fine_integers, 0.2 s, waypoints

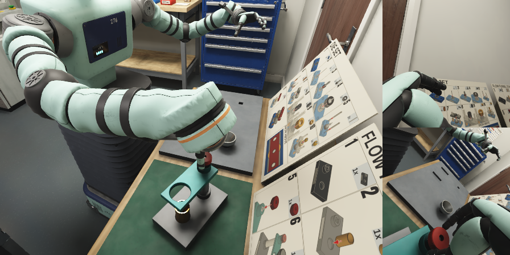R 612 -260 152, 0 1 -100, -18 98 1, 24, tips 13 14 105, 13 64 106, 5 37 62. L 520 300 251, 25 -89 -39, -90 -7 -42, 81, tips 13 10 103, 18 -89 104, 3 -89 105. Camera 741 -554 492, -37 68 -63, 88 47 -1
61219,-26019,15188,2849,-31246,-142,2368,1274,1407,10460,1280,6388,10557,536,3684,6218,52003,30038,25066,14582,-17853,14028,8060,1268,1026,10333,1784,-8897,10428,341,-8946,10526

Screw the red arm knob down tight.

61190,-26040,15234,2536,-31264,-59,2106,1274,1707,10460,1280,5988,10557,537,3707,6158,51977,30014,25086,14580,-17857,14032,8060,1267,1024,10334,1784,-8896,10429,341,-8945,10527
